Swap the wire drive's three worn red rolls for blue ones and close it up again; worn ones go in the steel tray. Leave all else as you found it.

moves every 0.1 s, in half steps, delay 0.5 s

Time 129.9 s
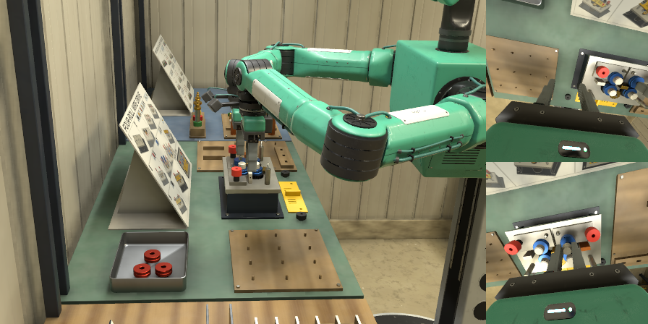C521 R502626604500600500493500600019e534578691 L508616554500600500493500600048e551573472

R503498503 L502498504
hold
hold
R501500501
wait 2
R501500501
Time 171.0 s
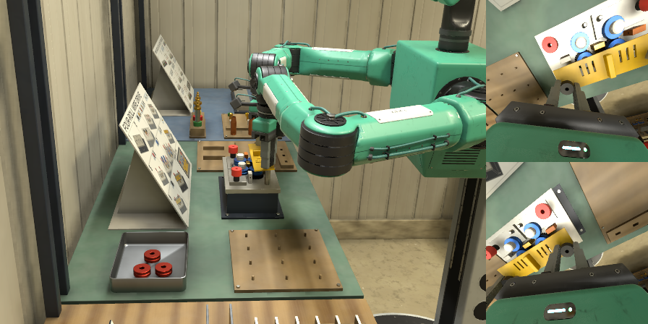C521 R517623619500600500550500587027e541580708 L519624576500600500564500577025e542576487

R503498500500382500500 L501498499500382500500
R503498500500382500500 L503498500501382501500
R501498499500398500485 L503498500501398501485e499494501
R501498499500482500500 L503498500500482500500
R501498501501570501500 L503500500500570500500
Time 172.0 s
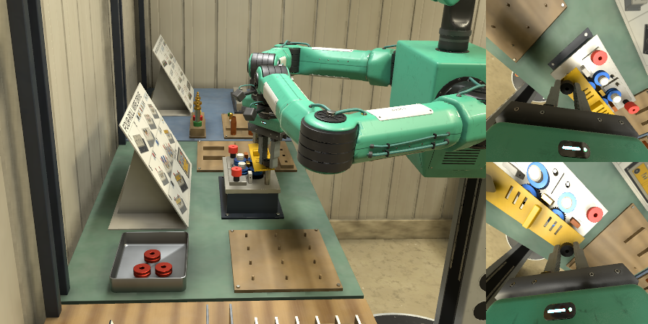C521 R517623619500600500429500570025e541580707 L519624577500600500442500581026e542576487

R503498500500602500515 L501500501499602501514
R503498500500518500510 L501500501499520501509
R503498500500430500500 L503498500500430500500e499494501
R503498500500390500500 L503496500501390499500
R501498499500382500500 L501496499501382501500
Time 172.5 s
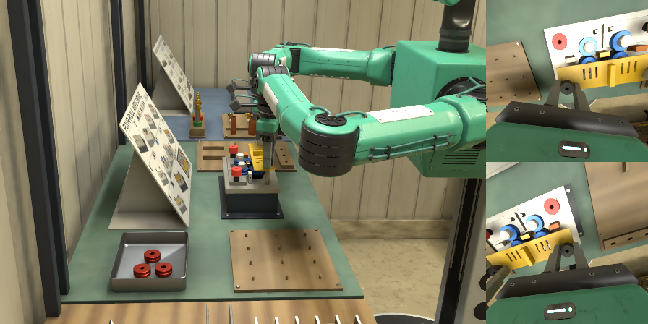C521 R517623619500600500531500595025e541579708 L519624576500600500547500588026e542577487

R501498499499382501500e500498500 L501498499501382501500
R503500500499384501500 L503500500500382500500
R501498501501384501500 L503500500500382500500
R501498501501398501485 L501498501500400500485
R501498499500480500500 L503498500500482500500
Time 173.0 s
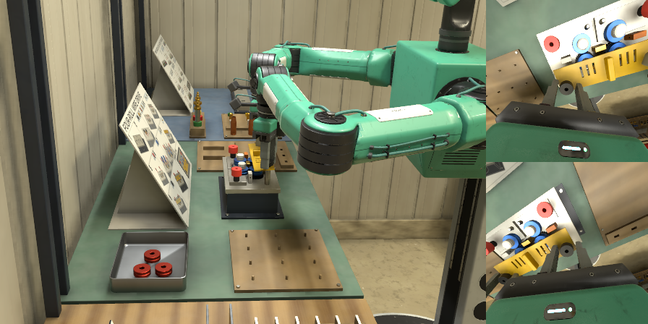C521 R517623619500600500503500600035e541580707 L519624577500600500521500598035e542576487

R503500500500570500500 L501498501501570501500
R501500501500610500500e498496496 L501498501500610500500
R501498501500618500500 L501498501500618500493
R501498501500620500493 L501498501500618500504
R500498500500618500504 L501498501500618500500e499496501
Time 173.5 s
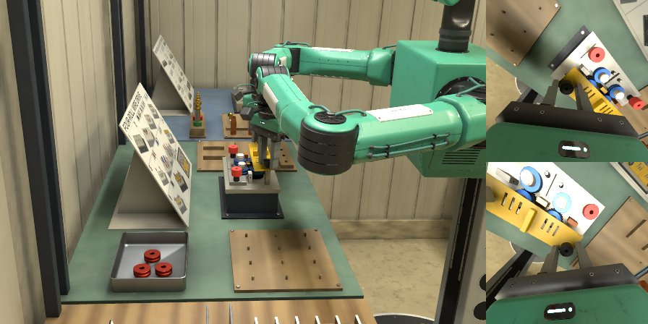C521 R517623619500600500420500559026e541580707 L519624576500600500431500573026e542576487

R500498500500618500500 L501498501500618500500
R500498500500602500515 L501498501500602500514
R500498500500518500509e500498500 L501498501500518500509
R503500500500430500500 L503498500500430500500
R506500500500390500500 L503498500500390500500
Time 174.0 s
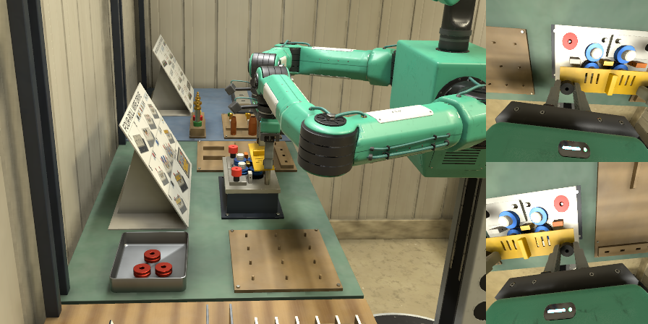C521 R517623619500600500510500600026e541580707 L519624576500600500526500597026e542577487

R503500500500382500500 L503500500500382500500
R500496500500382500500 L500498500500382500500
R503498500500382500500 L503498500500382500500
R503498500499382501500 L503498500501382501500
R503498500499392501500 L503498500501392501500
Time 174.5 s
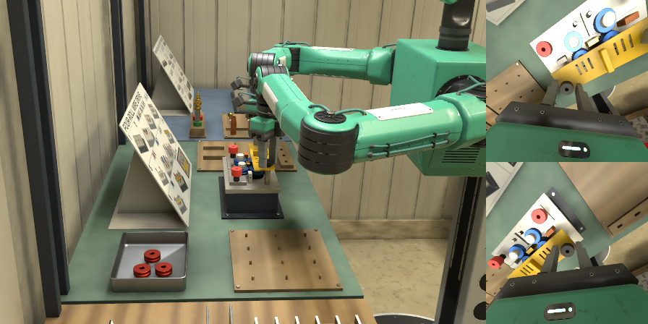C521 R517623619500600500526500597035e541580707 L519624577500600500542500591035e542576487

R503498500500432500500 L503498500500432500500e499496499
Re499496499 L503498500500476500500
hold
hold
hold
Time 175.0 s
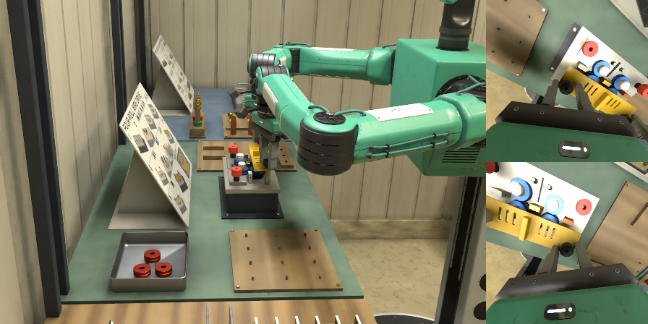C521 R517623619500600500425500566035e541580708 L519624577500600500437500578035e542577487

hold
R500498500500548500485 L501498499500548500485
R501498499500598500500 L501498499500598500500
R503498500500616500500 L500498500500616500500
R501498501500618500500 L500498500500618500500
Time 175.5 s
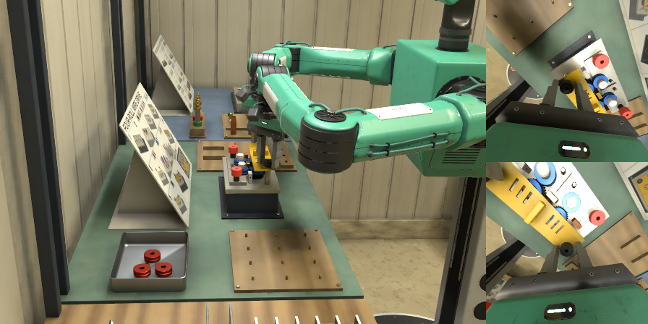C521 R517623619500600500413500550035e541579708 L519624577500600500423500564035e542576487

R501498501500618500500e498496496 L501498501500618500493
R501498501500618500493 L501498501500618500504
R501498501500618500504 L501498501500618500500
R501498501501602499514 L501498501499602501514
R500498500501518499509 L501498501499518501509
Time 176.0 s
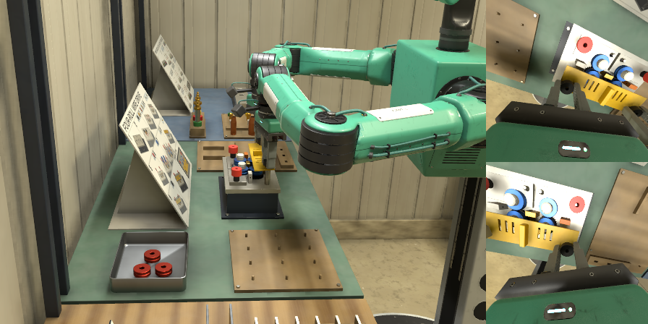C521 R517623619500600500476500597026e541580708 L519624576500600500493500600026e542576487

R501500499500430500500 L501500501500430500500e499496501
R504498498499390501500 L503498500501390499500
R503498500500382500500e500496503 L503498500501382499500
R503498500500382500500 L501498499500382500500
R503498500500382500500 L501498499500382500500
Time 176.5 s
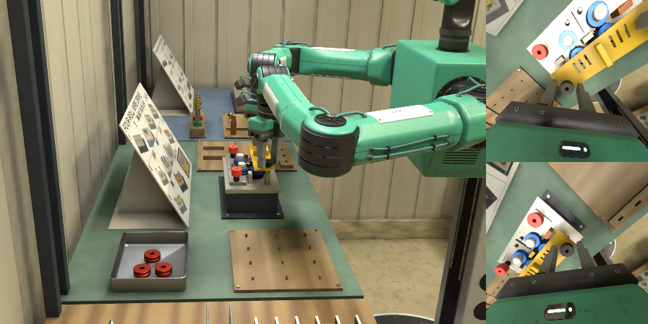C521 R517623619500600500553500585035e541580707 L519624577499600500567500575035e542577487

R503498500500382500500 L503496500501382501500e499492501
R503498500501400501485 L503498500501400501485
R501498499501482501500 L503498500500482500500
R500500500500570500500 L503500500500570500500
R500498500500610500500 L501500501500610500500
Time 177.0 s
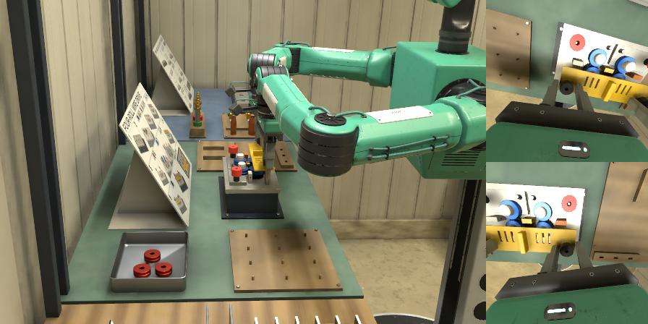C521 R517623619500600500450500587035e541580708 L519624577500600500466500594035e542577487

R500498500500618500500 L501500501500618500500
R500498500499620501493 L501500501499618501494
R500498500499620501504e500494500 L501500501499618501500
R500498500500620500500 L501500501499618501500e499496501
R500498500500604500514 L501500501499602501514
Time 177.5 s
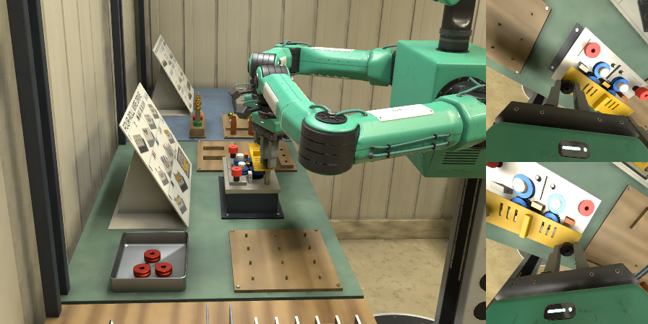C521 R517623619500600501454500589026e541580707 L519624576500600500471500596025e542576487

R500498500500520500509 L501500501499520501510
R503500500500430500500 L501500501500432500500
R503498500499390501500 L503498500500390500500
R503498500499384501500 L503498500500382500500
R503498500501384501500 L503498500500382500500
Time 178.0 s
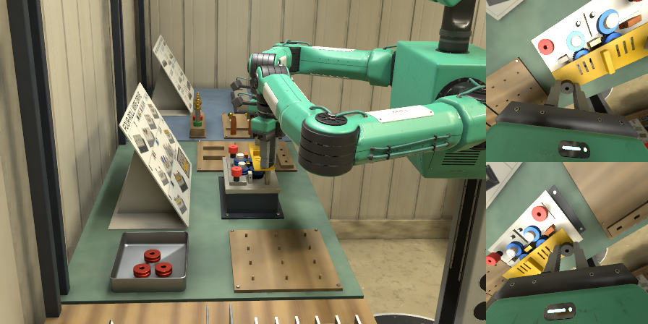C521 R517623619500600500557500582040e541579708 L519624576500600501570500572033e542576486

R503498500501382501500 L501498499500382500500
R503498500500382500500 L501498499501382501500e500496500
R503498500500398500485 L503498500501400501485
R503498500500480500500 L503498500500482500500
R503498500500570500500 L501498501500570500500
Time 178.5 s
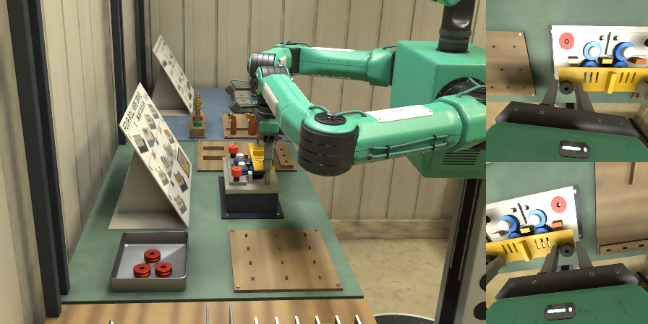C521 R517623619500600500471500596035e541580708 L519624577500600500487500599035e542577487

R501498501500612500500e498496496 L501498501500610500500
R501498501500618500500 L501498501500618500494
R501498501500618500494 L501498501500618500500
R501498501500618500500 L501498501499618501500
R500498500500618500500 L501498501499618501500e499494501
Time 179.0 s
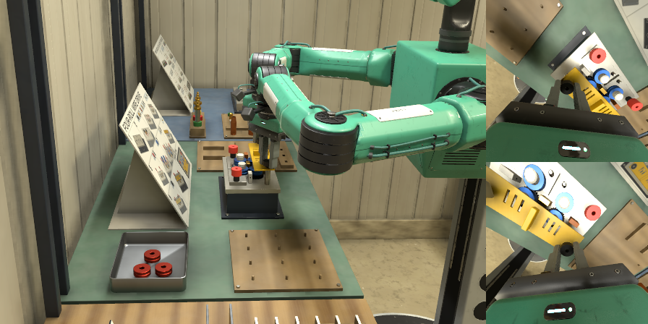C521 R517623619500600500437500577025e541580708 L519624577500600500451500587025e542576487

R500498500500600500515 L501498501500602500515
R500498500500518500510 L501498501500520500510
R503500500500430500500 L501498501500430500500
R503500500500390500500e498496496 L503498500500390500500
R503498500500384500500 L503498500500382500500
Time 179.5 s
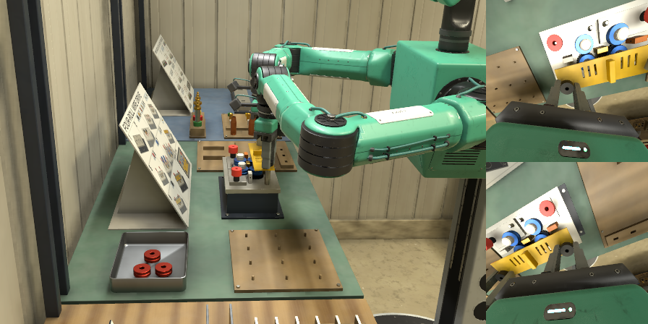C521 R517623619500600500542500591025e541580708 L519624576500600500556500583025e542577486

R503496500500382500500 L501498499500382500500
R503498500500382500500 L501500499500382500500
R503498500500382500500 L503498500500382500500
R503500500500398500485 L503498500501400501485
R503500500500482500500 L503498500501482501500
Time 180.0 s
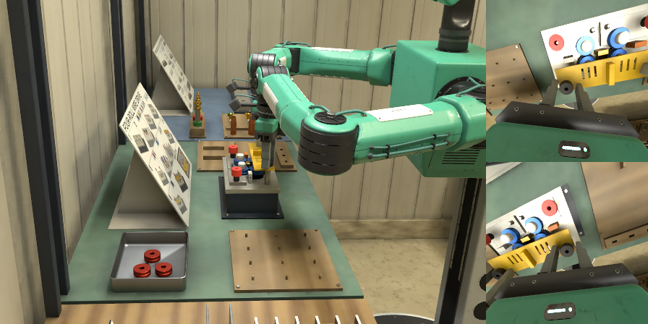C521 R517623619500600500493500600035e541579708 L519624577500600500509500600035e542576487

R500498500501570501500 L503498500500570500500
R500498500501610501500e499494499 L501498501499610499500e499496501
R500498500500618500494 L501498501499618499500
R500498500500620500500 L501498501500618500493
R500498500500618500500 L501498501500618500504
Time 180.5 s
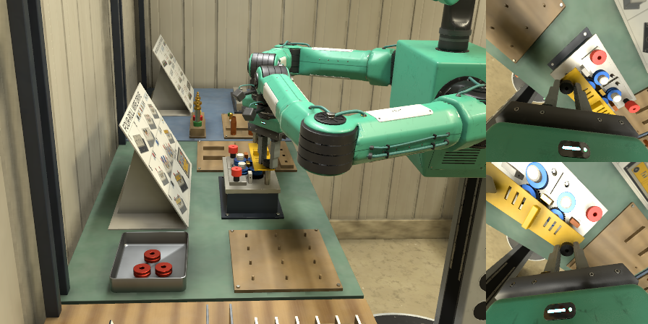C521 R517623619500600500423500564025e541580708 L519624576499600500435500576026e542577487

R500498500500618500500 L501498501500618500500
R500498500500602500515 L501498501499602501515
R500498500500520500510 L501498501500520500509
R500498500500432500500 L501498501500432500500e499496501
R503498500501390501500e499494499 L503498500500392500500
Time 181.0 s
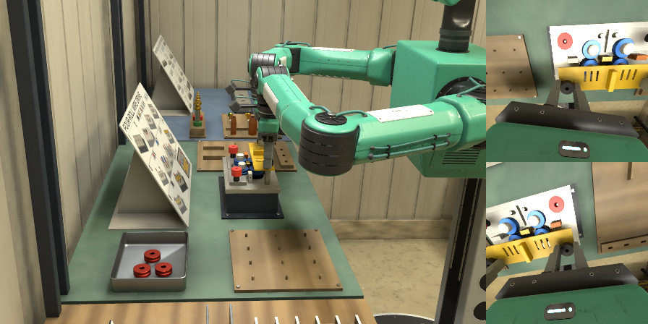C521 R517623619500600500520500598025e541580708 L519624576500600500536500593026e542577487

R503498500501382501500 L503498500500384500500
R503498500500382500500 L503498500500382500500
R503498500500382500500 L501498499501382501500
R501498501500384500500 L501500499501382501500e500494500
R503498500500400500485 L503498500500398500485
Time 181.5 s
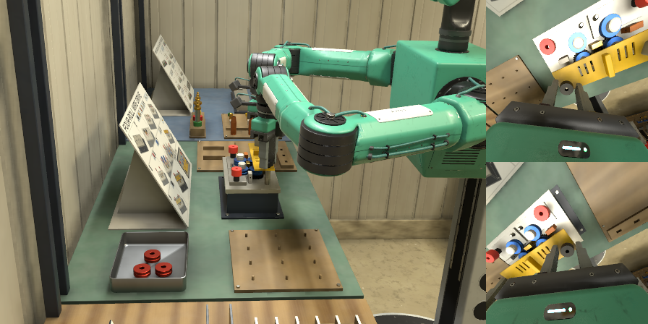C521 R517623619500600500515500599035e541579707 L519624577500600500532500595035e542577487

R503498500500482500500 L503498500500480500500
R501500501500568500500 L503500500500570500500
R501500501500610500500 L500500500500612500500
R501500501500612500500 L500500500500614500500
R501498501500458500493 L501498501500458500492
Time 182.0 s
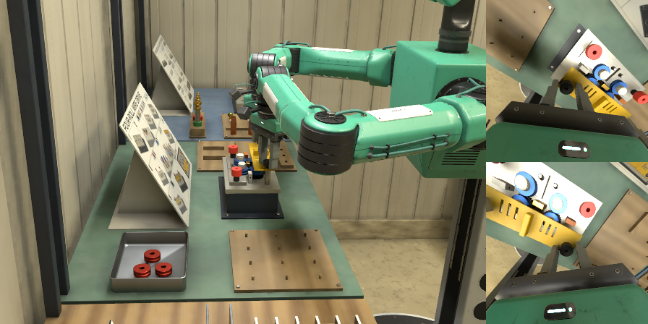C521 R517623619500600500421500561027e541579708 L519624577500600500432500573035e542576487

hold
hold
hold
hold
R501498501500504500490 L503498503500504500490
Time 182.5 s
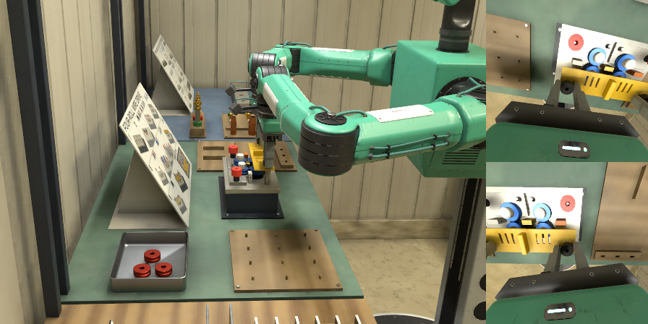C521 R517623619500600500460500592025e541580708 L519624576500600500477500597025e542577487

R500500503500508500500 L503498503500506500500
R500500503500516500500 L503498503500512500500
R500500503500524500500 L503498503500518500500
R500500503500528500500 L503498503500522500500
R500500503500528500500 L503498503500522500500
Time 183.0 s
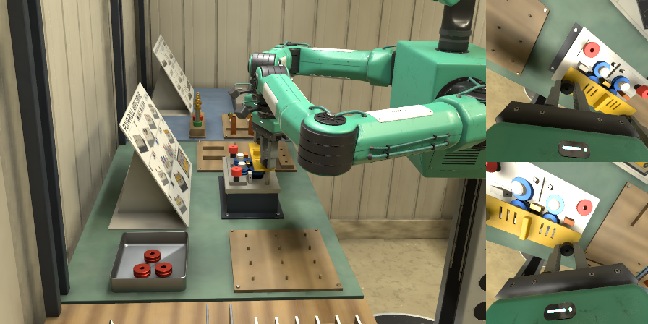C521 R517623619500600500440500580025e541580708 L519624576500600500454500589025e542577487

R500500503500524500500 L503498503500518500500
R500500503500518500500 L503498503500514500500
R500500503500510500500
hold
hold
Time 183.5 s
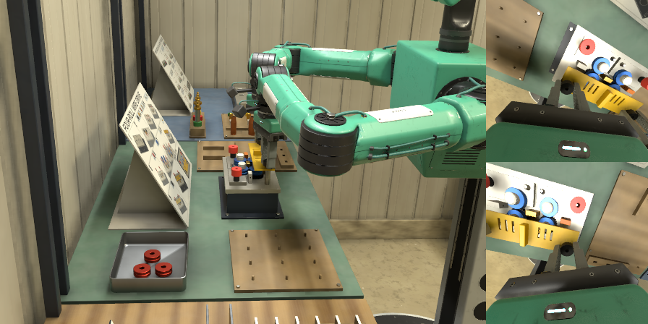C521 R517623619500600500458500591025e541580708 L519624576500600500468500595025e542577487

R500500503500504500500 L503498503500504500500
R500500503500508500500 L503498503500508500500
R500500503500516500500 L503498503500514500500
R500500503500524500500 L503498503500520500500
R500500503500528500500 L503498503500524500500
R500500503500528500500 L503498503500524500500
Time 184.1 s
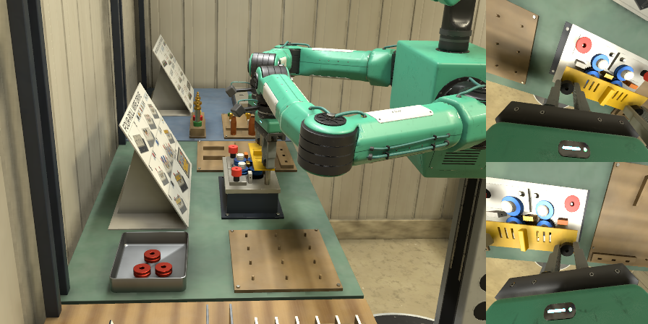C521 R517623619500600500465500594025e541580708 L519624576500600500473500596025e542577487

R500500503500522500500 L503498503500520500500
R500500503500518500500 L503498503500514500500
L503498503500510500500
hold
hold
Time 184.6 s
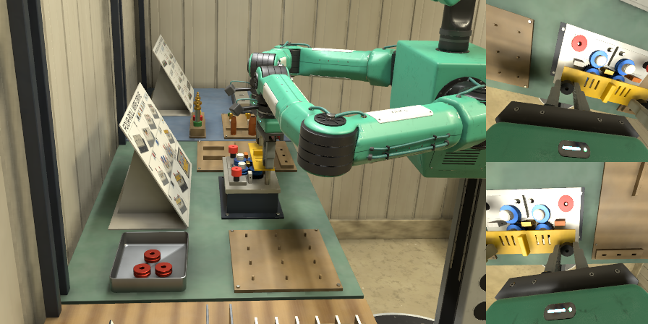C521 R517623619500600500483500598025e541581708 L519624576500600500487500599025e542577487

R501500501499504501500
R501500501499506501500
R501500501500510500500
R501500501500512500500
R501500501500514500500
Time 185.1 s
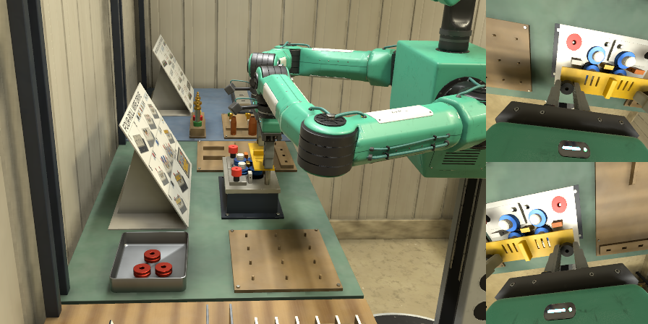C521 R517623619500600500492500600025e541581707 L519624576500600500495500600025e542577487

R501500501500514500500
R501500501500512500500e500496500
R501500501500510500500
R501500501500508500500
hold
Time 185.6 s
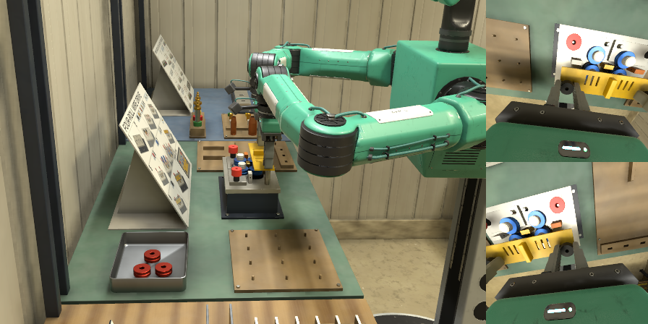C521 R517623619500600500499500600025e541581708 L519624576500600500496500600025e542577487

hold
R501500501500502500515 L503498503500500500515
hold
hold
hold
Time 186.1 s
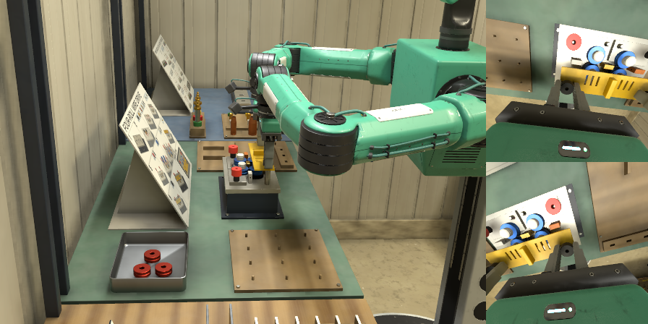C521 R517623619500600500506500600025e541580708 L519624576500600500496500600025e542577487

R503494500 L501496499
R503478500 L501480499
R504456501 L504458498
R509428505 L510430495
R516410515500500500530e506446511 L518412487500500500530e503478497
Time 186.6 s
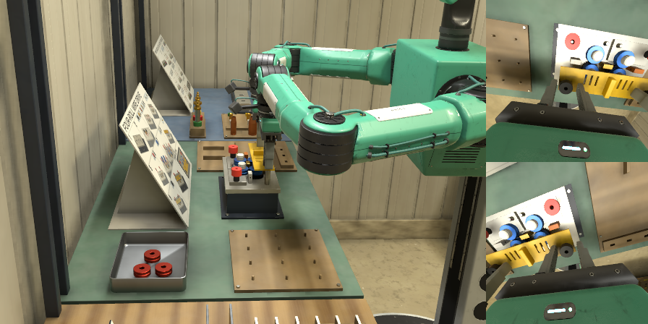C521 R517623619500600500507500600040e541580708 L519624577500600500496500600040e541577487

R532416536500496500500e521444533 L538416467e519456471
R549430553500494500500e539446552 L558432453e533436449
R556446560500492500500e548450560 L566446447e542444443
R555460559500492500500e546470556 L562462448500498500500e542468446
R540476545e536490541 L545476460e530484462
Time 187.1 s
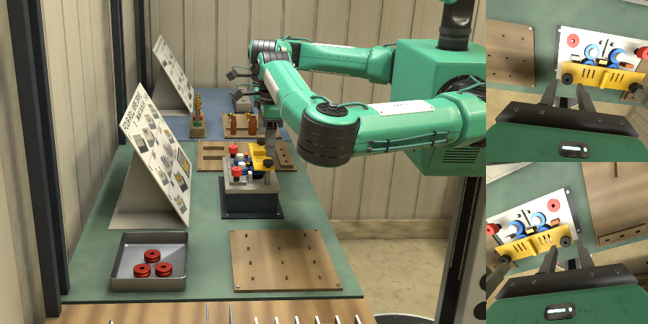C521 R519609621500600500507500600048e542572709 L521610575500600500496500600044e542571487

R525486529501498499500 L529486475499498499500
R513492518501498499500 L518492484
R510494510500498500500 L512494490
R507496504
hold
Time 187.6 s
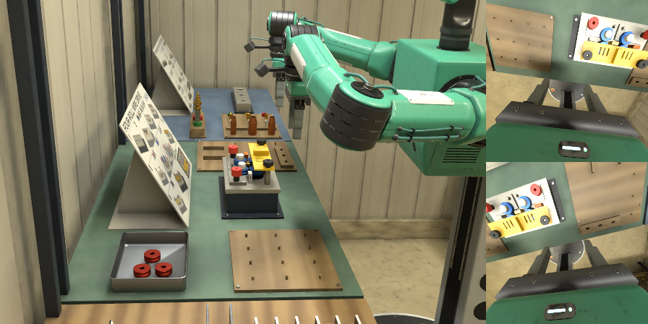C521 R531596635499600499501501600070e553562723 L536597563499600500495500600070e552559473

hold
hold
R503498500
hold
hold
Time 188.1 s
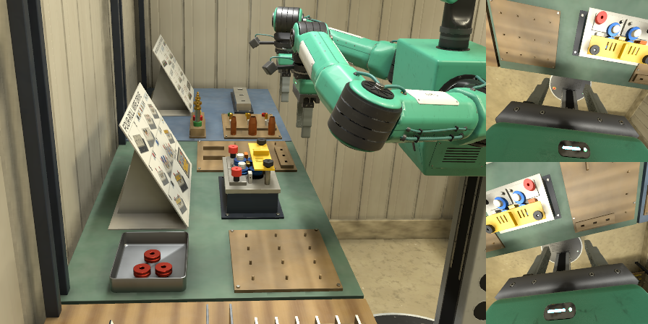C521 R533595638500600500500500600070e555561725 L538596561500600500495500600070e554558471

hold
hold
hold
hold
hold
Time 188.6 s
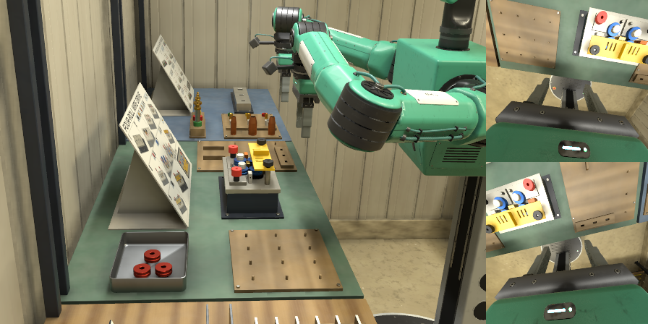C521 R533595638500600500500500600070e555561725 L538596561500600500495500600070e553559471

hold
hold
hold
hold
hold
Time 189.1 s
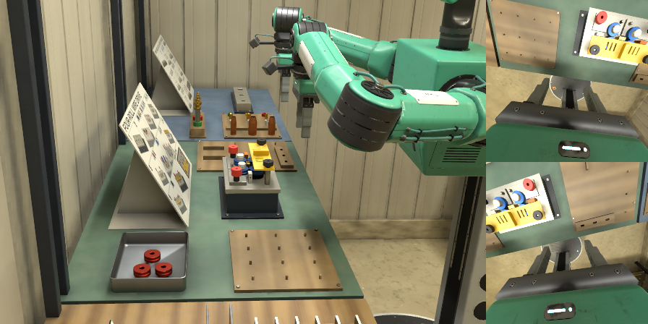C521 R533595638500600500500500600070e555561725 L538596561500600500495500600070e553559471

done
